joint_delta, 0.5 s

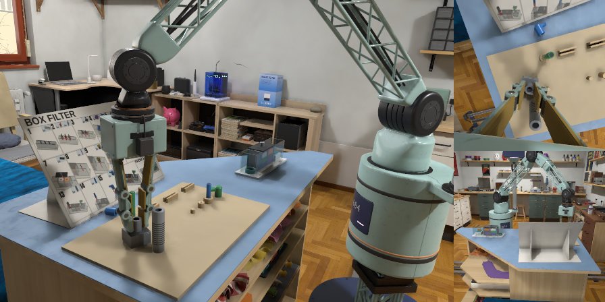R joints -18 46 90 0 44 75, 846 260 68, 0 0 -100, -85 -53 0, 24. Torso joints 31. Base. Camera 751 1014 465, -14 -95 -29, -99 13 6

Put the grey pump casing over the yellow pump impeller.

R513456538499504477488 B500500500
